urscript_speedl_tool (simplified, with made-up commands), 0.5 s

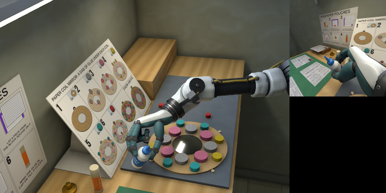R -47 584 646, -26 66 -70, -93 -36 1, 29, tips 15 21 124, 24 65 125, 7 66 125, -10 43 56, -22 42 51. Base. Camera 684, -4 53 85, 100 7 0

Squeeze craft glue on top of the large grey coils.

speedl(in_tool([0.013, -0.013, -0.021, 0.07, -0.45, -0.56]), a=5)
rq_move(216)
set_thumb([0.000, 0.000, 0.000])
set_index([0.000, 0.000, 0.000])
set_middle([0.000, 0.000, 0.000])
set_ring([0.000, 0.000, 0.000])
set_little([0.000, 0.000, 0.000])
set_base([0.000, 0.000, 0.000])
